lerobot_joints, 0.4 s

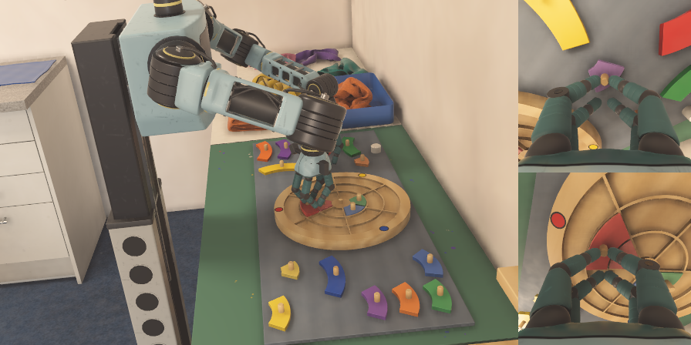R joints 72 22 -108 106 -110 71 -121, 331 -23 64, -6 1 -100, 86 50 -5, 7, tips 19 -12 130, 19 11 131, -19 6 129, -19 -7 129. L joints 35 55 -64 105 -124 77 92, 402 245 37, 0 0 -100, 71 70 0, 9, tips 19 12 130, 19 -13 130, -19 -12 130, -19 12 130. Torso joints 790. Base. Camera 218 -1324 812, -1 89 -45, 99 -4 -10
{"right_j1.pos": 72.1, "right_j2.pos": 21.7, "right_j3.pos": -107.8, "right_j4.pos": 105.7, "right_j5.pos": -110.1, "right_j6.pos": 71.5, "right_j7.pos": -120.8, "right_grip.pos": 7, "right_thumb_x.pos": 18.6, "right_thumb_y.pos": -12.4, "right_thumb_z.pos": 130.4, "right_index_x.pos": 18.6, "right_index_y.pos": 11.2, "right_index_z.pos": 131.0, "right_middle_x.pos": -18.6, "right_middle_y.pos": 6.1, "right_middle_z.pos": 128.8, "right_ring_x.pos": -18.6, "right_ring_y.pos": -7.3, "right_ring_z.pos": 128.8, "left_j1.pos": 35.1, "left_j2.pos": 54.8, "left_j3.pos": -64.2, "left_j4.pos": 105.5, "left_j5.pos": -124.2, "left_j6.pos": 77.4, "left_j7.pos": 91.9, "left_grip.pos": 8, "left_thumb_x.pos": 18.6, "left_thumb_y.pos": 12.5, "left_thumb_z.pos": 130.2, "left_index_x.pos": 18.6, "left_index_y.pos": -12.6, "left_index_z.pos": 130.4, "left_middle_x.pos": -18.6, "left_middle_y.pos": -11.9, "left_middle_z.pos": 129.8, "left_ring_x.pos": -18.6, "left_ring_y.pos": 11.8, "left_ring_z.pos": 129.8, "t1.pos": 790.4, "forward.pos": 0.0, "left.pos": 0.0, "turn_left.pos": 0.0}

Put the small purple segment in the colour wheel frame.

{"right_j1.pos": 72.2, "right_j2.pos": 21.4, "right_j3.pos": -109.7, "right_j4.pos": 108.6, "right_j5.pos": -116.0, "right_j6.pos": 71.4, "right_j7.pos": -115.7, "right_grip.pos": 0, "right_thumb_x.pos": 18.6, "right_thumb_y.pos": -11.4, "right_thumb_z.pos": 130.4, "right_index_x.pos": 18.6, "right_index_y.pos": 9.2, "right_index_z.pos": 130.0, "right_middle_x.pos": -18.6, "right_middle_y.pos": 5.0, "right_middle_z.pos": 128.8, "right_ring_x.pos": -18.6, "right_ring_y.pos": -6.3, "right_ring_z.pos": 128.8, "left_j1.pos": 36.2, "left_j2.pos": 55.9, "left_j3.pos": -63.2, "left_j4.pos": 107.7, "left_j5.pos": -122.7, "left_j6.pos": 79.4, "left_j7.pos": 92.3, "left_grip.pos": 0, "left_thumb_x.pos": 18.6, "left_thumb_y.pos": -0.1, "left_thumb_z.pos": 125.1, "left_index_x.pos": 18.6, "left_index_y.pos": 7.8, "left_index_z.pos": 120.4, "left_middle_x.pos": -18.6, "left_middle_y.pos": 6.0, "left_middle_z.pos": 121.5, "left_ring_x.pos": -18.6, "left_ring_y.pos": -6.1, "left_ring_z.pos": 121.5, "t1.pos": 790.4, "forward.pos": -0.1, "left.pos": -0.1, "turn_left.pos": 0.0}
